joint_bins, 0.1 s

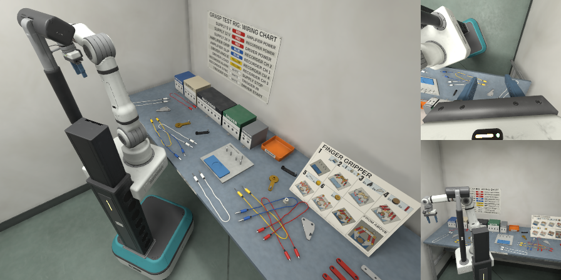R joints -72 4 93 -4 88 89, 202 392 438, 4 -11 -99, 29 95 -9, 63. Torso joints 519. Base. Camera -568 -684 1015, 67 29 -68, 40 -92 1

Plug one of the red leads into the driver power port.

139 130 133 125 123 131 66 128 128 128 128
